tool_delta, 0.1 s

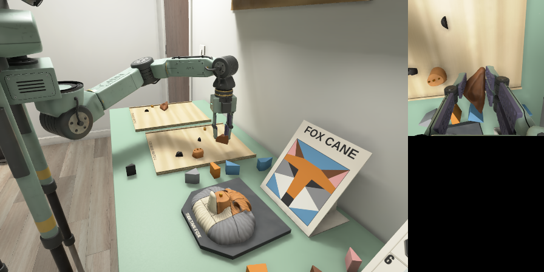R 74 377 774, 0 100 0, 98 0 21, 34. Base. Camera 1311, 1 45 89, 100 -2 0

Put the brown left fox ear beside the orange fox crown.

R465497479500500510494 B500500500
